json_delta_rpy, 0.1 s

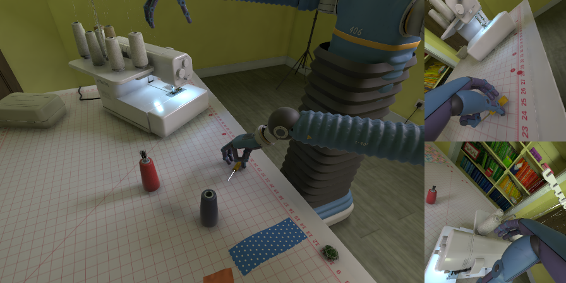R 810 -187 383, 0 0 -100, 100 0 0, 116, tips 15 -27 139, 23 111 142, 6 111 142, -11 112 137. L 707 239 19, 0 -1 -100, -63 77 0, 34, tips 15 -44 144, 23 -92 142, 6 -92 142, -9 -28 61. Camera 1022 726 581, -29 -72 -63, -93 38 0

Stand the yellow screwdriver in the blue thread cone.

{"left": {"position": {"x": 0.0, "y": 0.1, "z": -0.4}, "grip": 0.28}}
